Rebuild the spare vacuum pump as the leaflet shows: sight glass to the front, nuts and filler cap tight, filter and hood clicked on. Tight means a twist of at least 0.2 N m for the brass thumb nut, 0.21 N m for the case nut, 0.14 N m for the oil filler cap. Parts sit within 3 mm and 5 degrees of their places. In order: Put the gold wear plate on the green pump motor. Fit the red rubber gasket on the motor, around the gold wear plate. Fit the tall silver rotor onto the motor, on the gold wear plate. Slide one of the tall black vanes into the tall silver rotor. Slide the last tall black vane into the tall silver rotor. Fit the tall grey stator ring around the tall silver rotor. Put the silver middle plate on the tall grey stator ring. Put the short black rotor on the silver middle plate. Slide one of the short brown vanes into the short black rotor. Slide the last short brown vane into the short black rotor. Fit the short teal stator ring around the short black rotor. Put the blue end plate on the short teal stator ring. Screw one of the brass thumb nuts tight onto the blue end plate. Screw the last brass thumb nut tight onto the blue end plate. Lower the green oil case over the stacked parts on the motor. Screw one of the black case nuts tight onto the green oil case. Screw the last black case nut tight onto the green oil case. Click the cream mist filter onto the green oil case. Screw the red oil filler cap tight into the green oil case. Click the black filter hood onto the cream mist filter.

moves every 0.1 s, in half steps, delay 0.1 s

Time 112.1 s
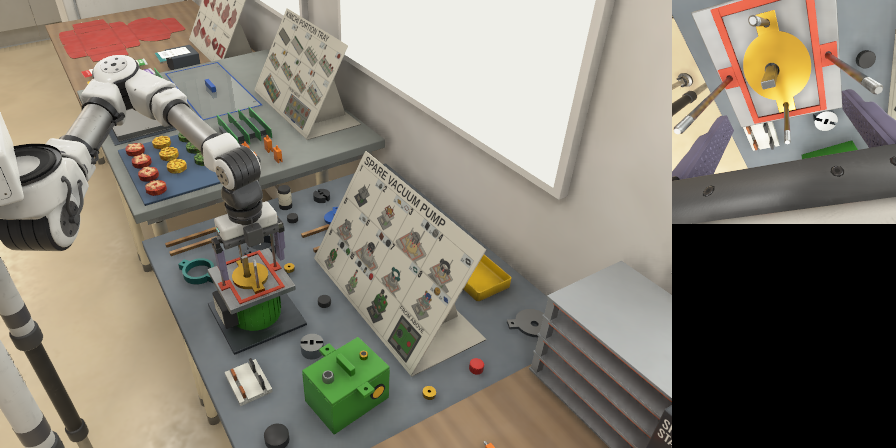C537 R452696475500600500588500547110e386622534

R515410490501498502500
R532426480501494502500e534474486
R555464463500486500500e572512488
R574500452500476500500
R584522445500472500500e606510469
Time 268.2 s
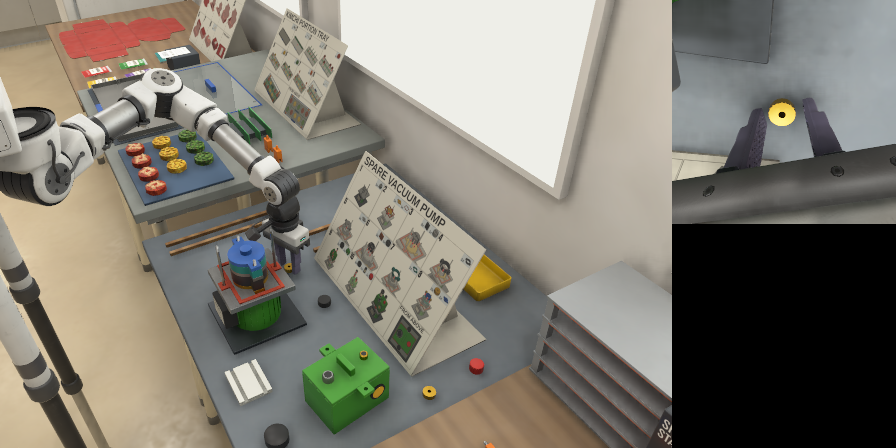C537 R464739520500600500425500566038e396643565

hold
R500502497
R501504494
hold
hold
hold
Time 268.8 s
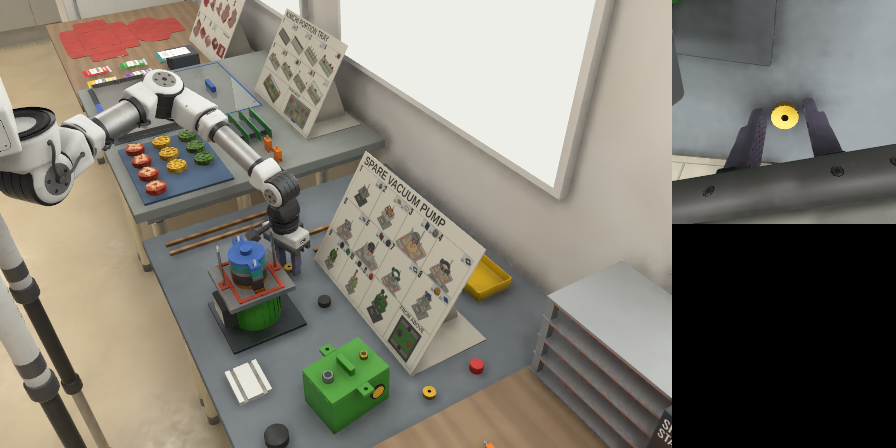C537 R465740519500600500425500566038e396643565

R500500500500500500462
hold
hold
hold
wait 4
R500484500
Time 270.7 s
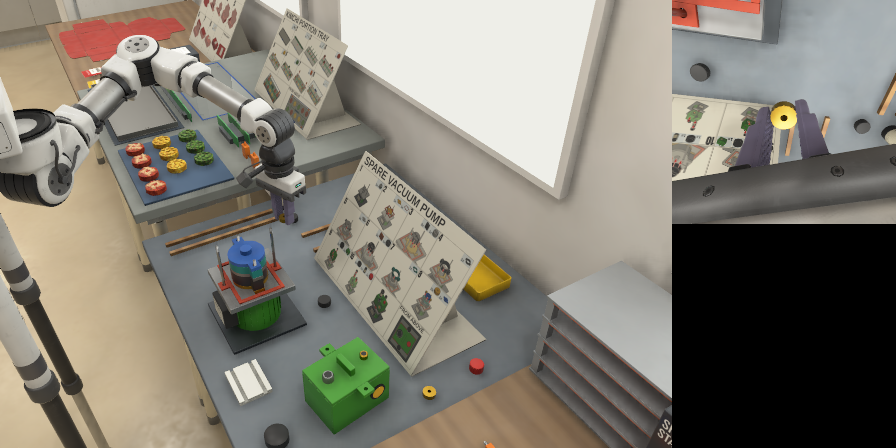C537 R465700519500600500425500566024e389623565

R496412491501498502500e490464493
R484428477501488502500e491488501
R472450464500478500500e491498504
R468474462498470501500
R470488465498466501500e497500502
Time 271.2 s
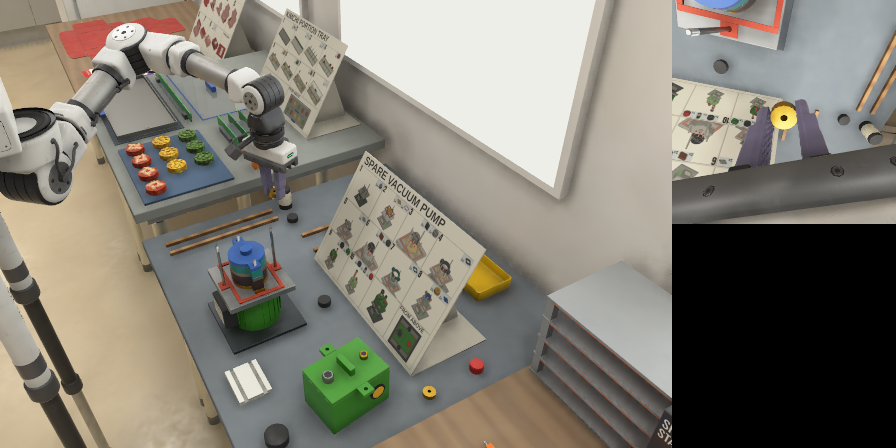C537 R461681514500600500418500557024e386616564

R474494467500464500500e502514506
R475498469500464500500
R476500470500464500500
R476500470500464500500e499490496
R476500470498464501500e503506500
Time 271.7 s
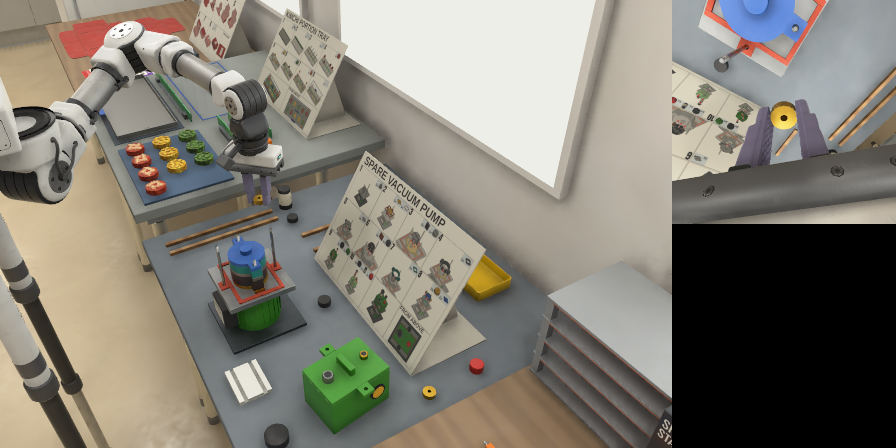C537 R454680505500600500403500526024e385615564

R476500470498464501500e507516503
R475500469501464502500
R476502466501464502500e507492493
R473508463500470500500
R475516464500476500500
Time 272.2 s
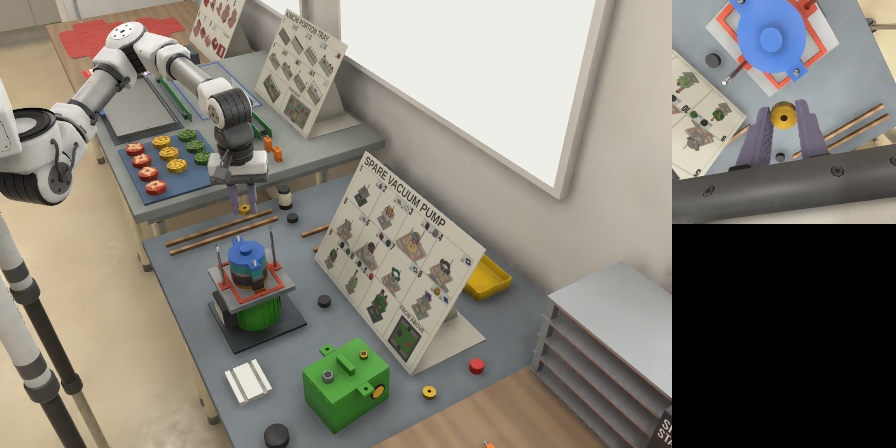C537 R447680496500600500400500493024e387615563

R484522477500486500500
R493526490
R498526497
R499520498
R500510500
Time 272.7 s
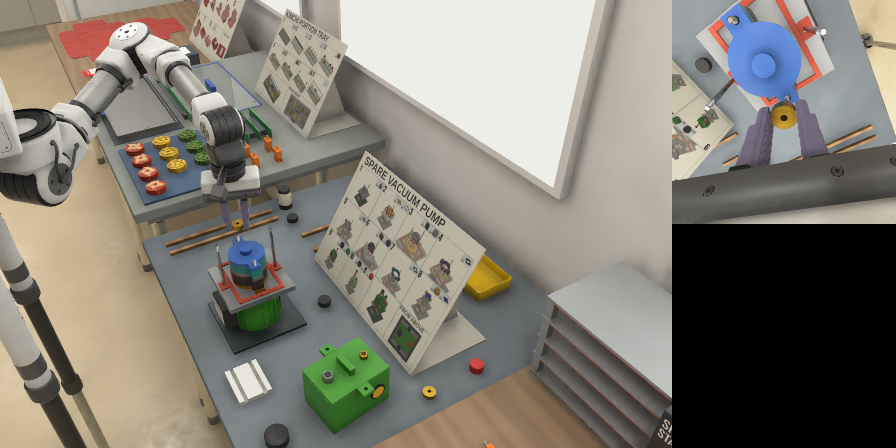C537 R444686492500600500401500484024e389615562

R500502500
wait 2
R497504502
R494508502
R496510501
R497508500
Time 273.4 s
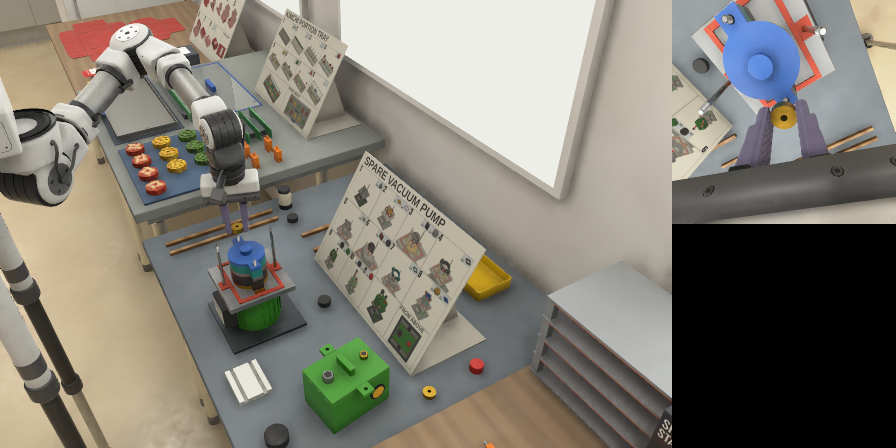C537 R443688492500600500401500484024e389616563

R499506498
R500504500
R500504500
hold
hold
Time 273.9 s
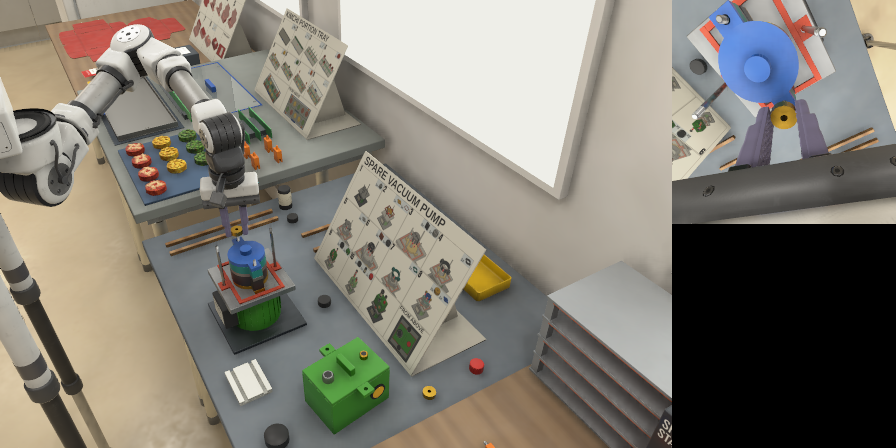C537 R443690492500600500401500484024e389617563

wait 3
R500502500
hold
R500502500
R500502500
R500504500
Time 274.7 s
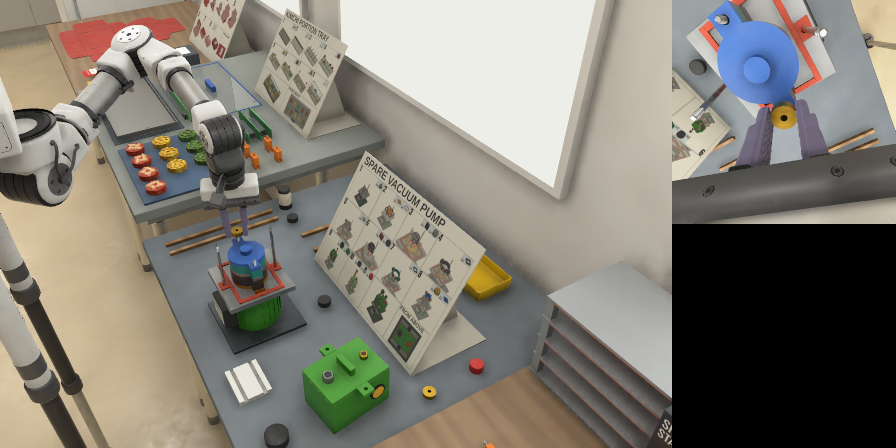C537 R443690492500600500401500484024e389617563

hold
R500502500
hold
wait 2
R500502500
R500504500
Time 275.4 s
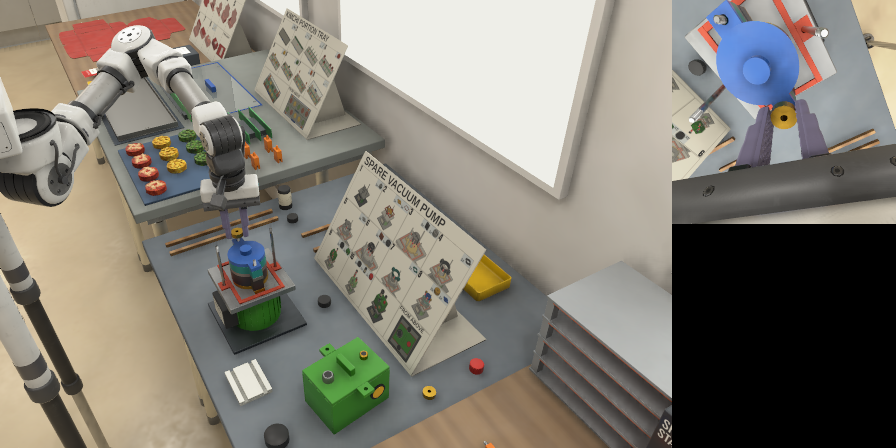C537 R443691492500600500401500484024e389617563

R500504500
R500504500
hold
R500502500
R500502500
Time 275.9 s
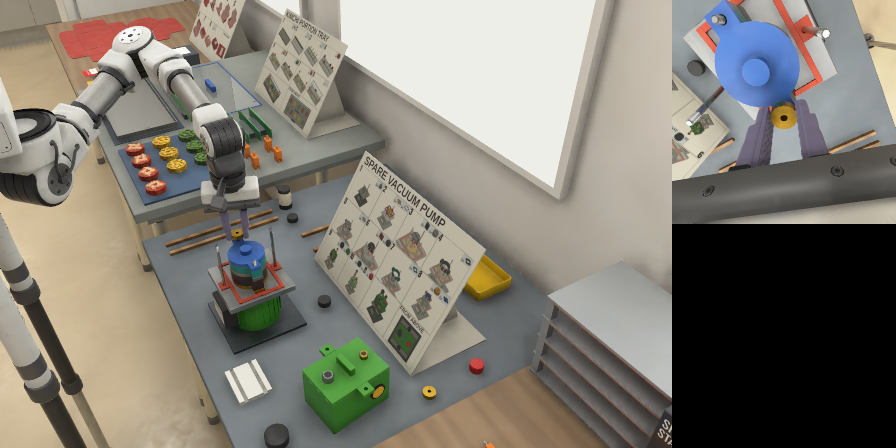C537 R443692492500600500401500484024e389618563

hold
hold
R500502500
hold
R500504500
R500506500
R500508500
hold
R500510500
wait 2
R499510498498538501500
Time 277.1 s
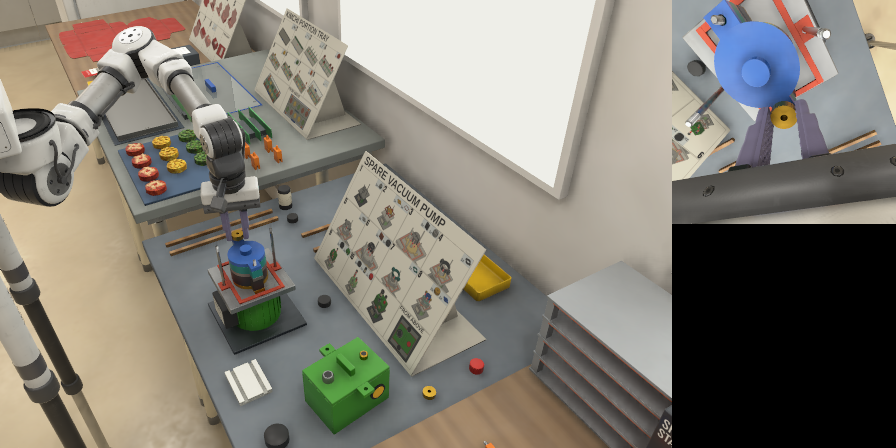C537 R443692492500600500401500484024e389618563

R497510500498578501500
R497510500500592500500
R498510501500594500500e504532509
R500510500498594501500
R500510500498594501500
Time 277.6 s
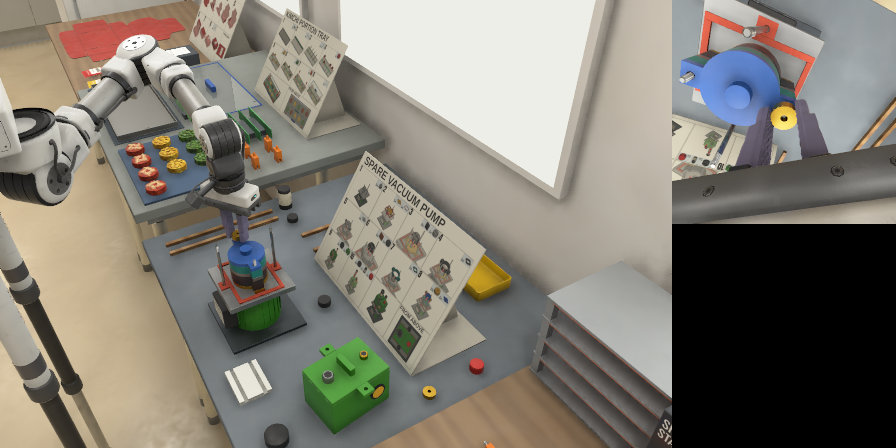C537 R443692492500600500415500553024e390623564

R500508500500594500500
R500508500500594500500
R500508500500594500500
R499508498500594500500e505528504
R499508498501594502500
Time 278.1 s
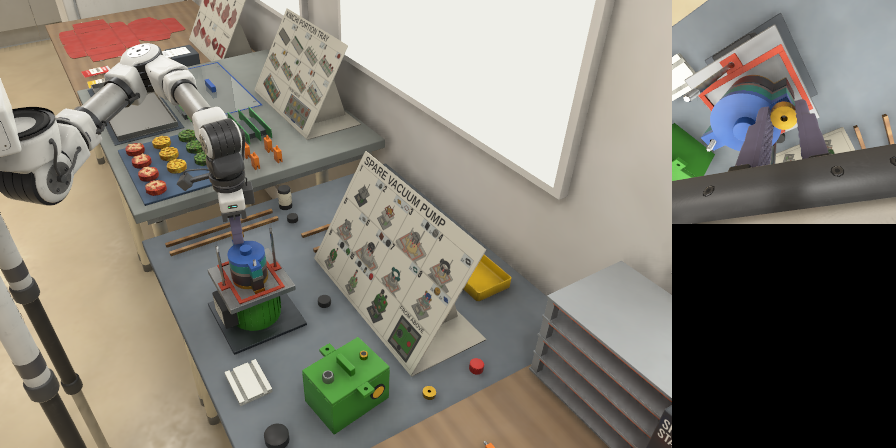C537 R443692492500600500485500599024e390628565

R499508498500596503500
R499508498498596501500
R500508500498594501500
R499508498498594501500
R500508497498594501500e504526499
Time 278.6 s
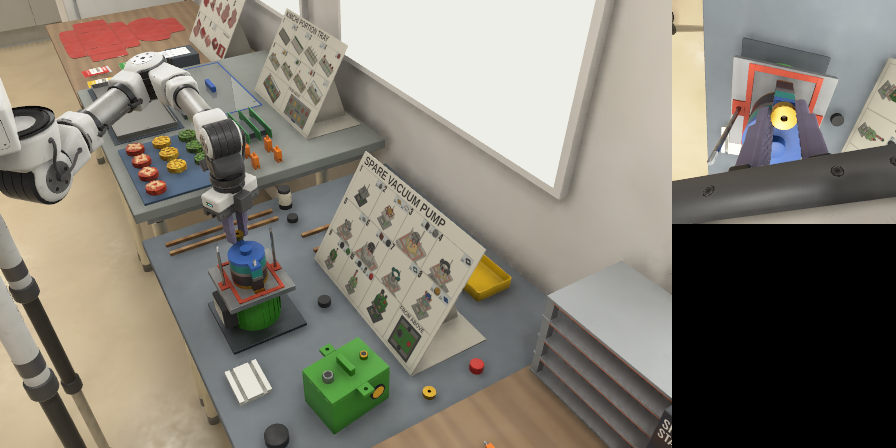C537 R443693492500600500566500575024e391633566

R500508497498594501500
R500508497498588501500
R499508498500556500500
hold
R499508498498504501500
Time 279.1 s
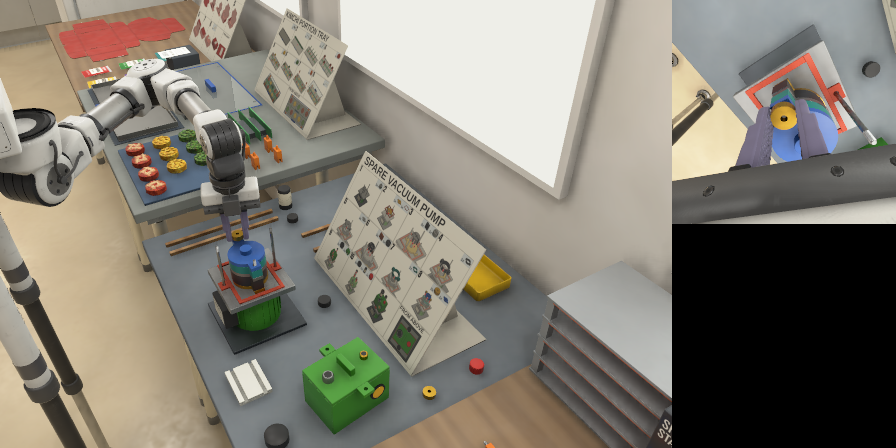C537 R443693492500600501599500517024e392637566

hold
hold
R500508497498540501500
R500508497498580501500
R500508497500596500500
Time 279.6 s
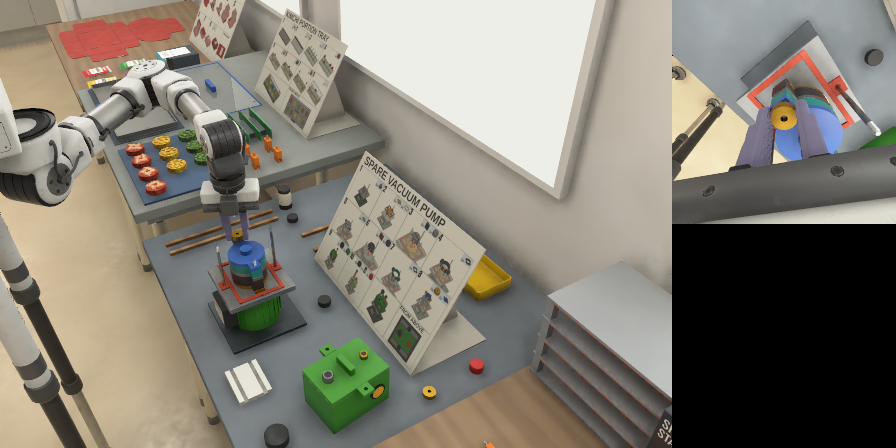C537 R443693492500600500600500496024e392637566

R499508498500596500500
R499508498498596501500
R499506498500598503500
R499506498500598503500
R499506498498598501500
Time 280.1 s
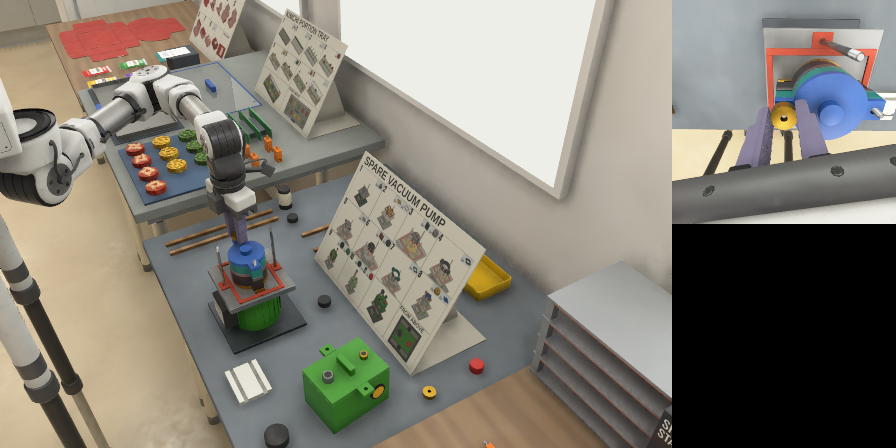C537 R443693492500600500560500420024e392640566

R499506498498596501500
R499506498500596500500e501522502
R499506498500598500500
R499506498498598501500
R499508498498596501500
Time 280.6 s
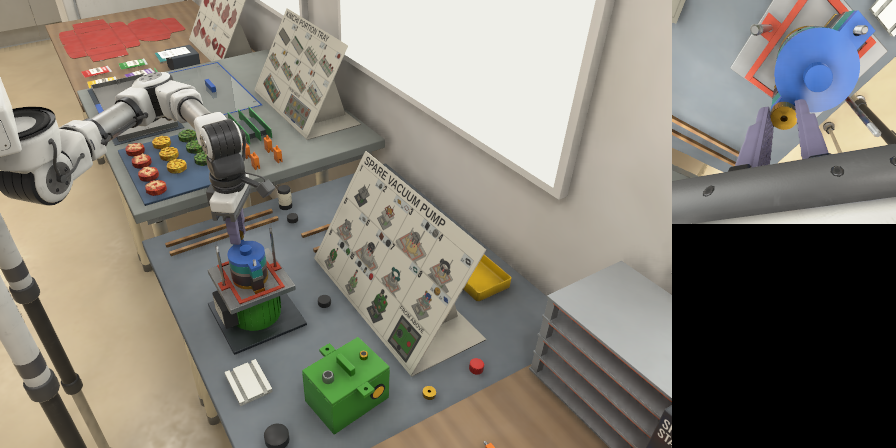C537 R443693492500600500474500403024e393644566

R499508498500590500500
R499508498501558502500
hold
hold
R499508498498502501500
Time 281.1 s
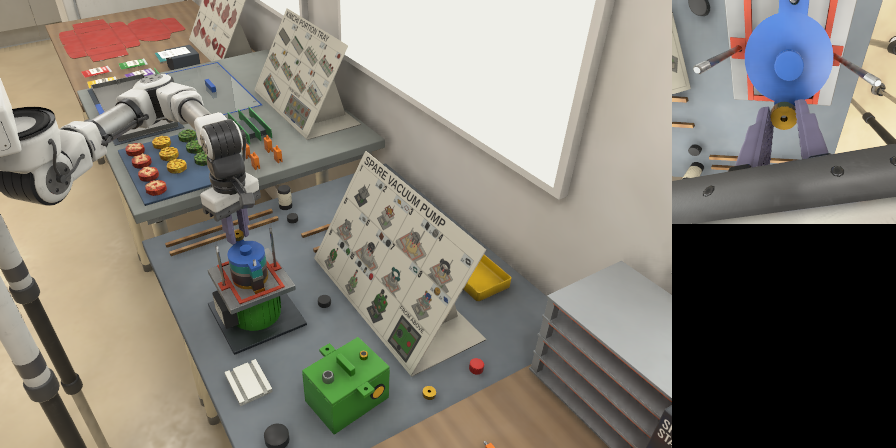C537 R443693492500600500430500429024e393645566

hold
hold
R499508498500500500515
R499508498500500500510
hold
hold
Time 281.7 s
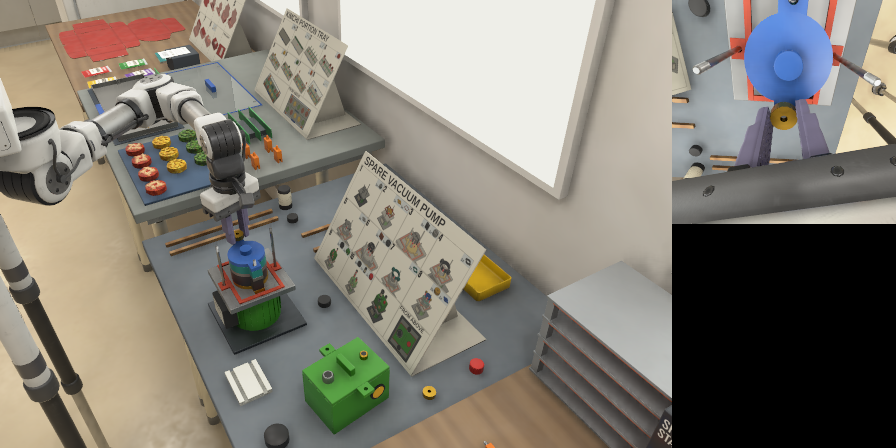C537 R443693492500600500429500429032e393646566

hold
hold
hold
hold
R500500500500456500500
R500500500500410500500
